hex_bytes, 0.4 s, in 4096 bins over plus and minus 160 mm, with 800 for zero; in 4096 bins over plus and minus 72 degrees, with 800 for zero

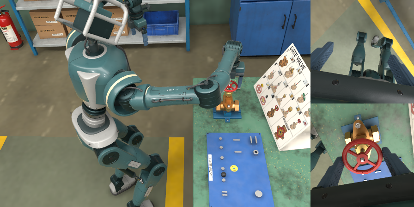R 248 1018 1056, 0 100 0, 99 0 -10, 77. L -165 909 1329, 0 100 0, 53 0 -85, 110. Base. Camera 1196, -7 72 69, 100 9 0

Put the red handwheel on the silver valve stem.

80580081580080080060F800800800800800800000800800800
